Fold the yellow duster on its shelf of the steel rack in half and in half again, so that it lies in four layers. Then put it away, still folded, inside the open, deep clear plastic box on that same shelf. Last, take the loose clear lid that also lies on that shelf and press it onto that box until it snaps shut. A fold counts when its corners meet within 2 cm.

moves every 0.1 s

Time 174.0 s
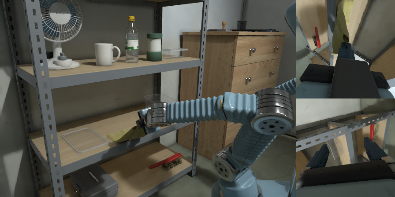C517 R601609537443547567531588464094e678539445 L490599464466551579465415540003e579552382

L498495502499501499500
L487494516497501497500
L480495524495500496500
L479497524494499495500
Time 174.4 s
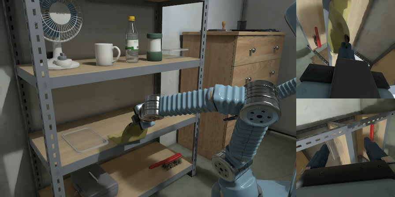C517 R601609537443547567531588464094e678539445 L484597471469557577462419545003e573548389

L480500523493499495500
L481503523493499495500
L482507522492498495500
L483511520492498495500
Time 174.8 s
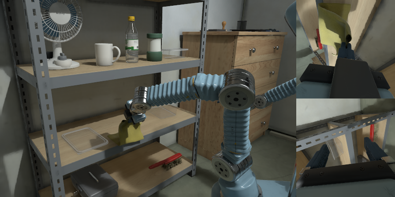C517 R601609537443547567531588464094e678539445 L476600480473567569455428553003e563543403

L485514518492499496500
L486516516493499496500
L487518515493499496500
L488520513494499496500
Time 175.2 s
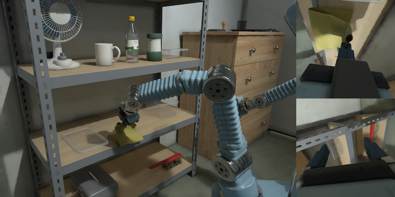C517 R601609537443547567531588464094e678539445 L470608487477576561450437559003e555541417

L490520512495499496500
L491519511495499497500
L495512507
L498503502
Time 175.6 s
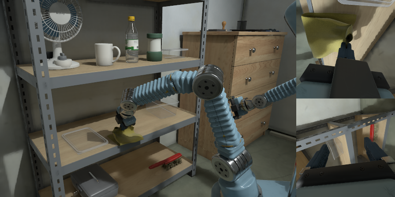C517 R601609537443547567531588464094e678539445 L467615491479580557448442562003e549542426

L500498499500500500500
hold
hold
L499501502499500499500
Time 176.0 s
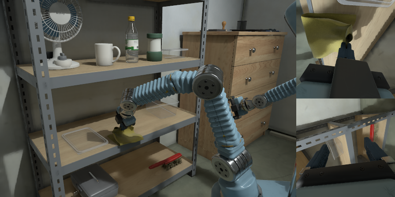C517 R601609537443547567531588464094e678539445 L467615491479580557447442562003e549542426

L497505505498500498500
L495507506498499498500
L495507506498499498500
L495507506
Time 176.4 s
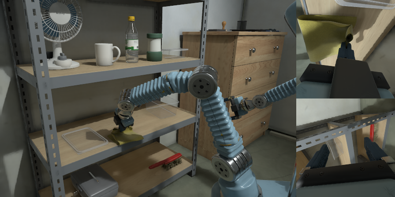C517 R601609537443547567531588464094e678539445 L465618493481582554445446564003e546543431

L496507506498500499529
L497503504
L498498502
hold
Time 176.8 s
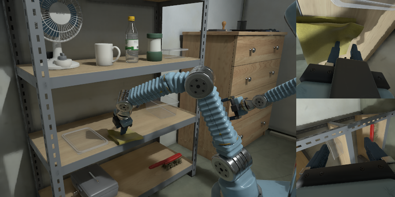C517 R601609537443547567531588464094e678539445 L464620495482583553445447564032e544544434

L499496501
L496497505
L493498509
L490499511
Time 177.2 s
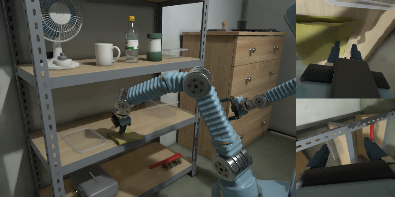C517 R601609537443547567531588464094e678539445 L462620498482583553445447564032e543544437

L489499512500500500500
L490499512
L491496511501500501500
L494483505506500505500
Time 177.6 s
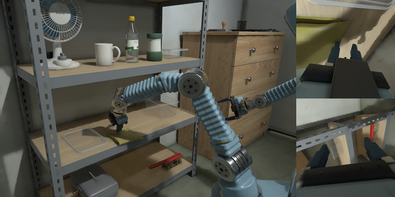C517 R601609537443547567531588464094e679539445 L458619503482583553445446564032e539547442

L499471501511500509500
L501474498509500508500
hold
hold
hold
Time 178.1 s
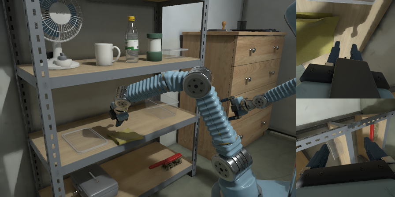C517 R602609537443547567531588464094e678539445 L457612502475575561450436559032e543544437

L501498499
L507499504499499502500
L517499512497498506500
L523500517496497510500
